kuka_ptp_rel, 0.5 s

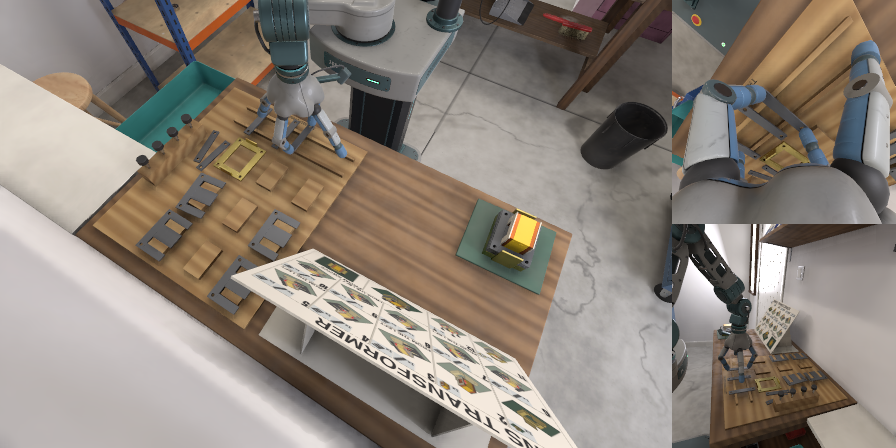R joints 62 -97 14 132 0 35 35, 377 19 53, 0 0 -100, 100 -1 0, 72, tips 0 -45 158, 108 0 151, 0 46 158, -107 0 150. Torso joints 590. Base. Camera 758 335 617, -37 -21 -91, -51 86 1

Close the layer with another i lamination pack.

PTP_REL {A1 -13.93, A2 -2.54, A3 0.54, A4 -9.82, A5 0.02, A6 9.18, A7 15.98}
GRIP(56.9)
SET_index({index_x -5.1, index_y 0.0, index_z 2.3})
SET_ring({ring_x 6.0, ring_y 0.0, ring_z 3.5})
